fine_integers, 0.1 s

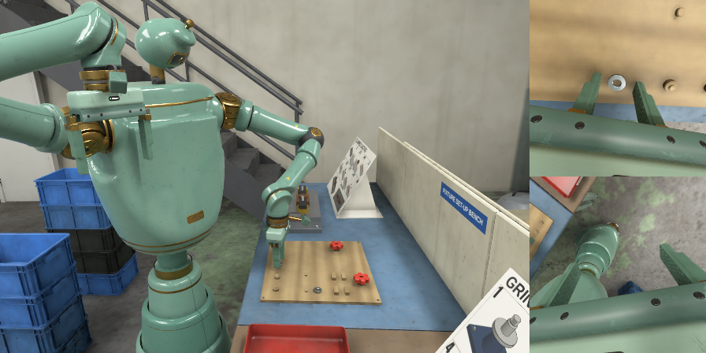R 328 -292 450, 0 0 -100, 0 -100 0, 110. L 303 186 19, 0 0 -100, 41 -91 0, 45. Base. Camera 925 -584 588, -63 73 -28, 76 64 -4
32835,-29173,45043,31413,-4,43,11000,30319,18592,1897,-30685,-6663,73,4486,0,0,0

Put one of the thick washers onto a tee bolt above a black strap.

32843,-29175,45043,31412,-4,42,11000,30329,18599,1080,-30692,-6650,58,4486,19,-3,-2
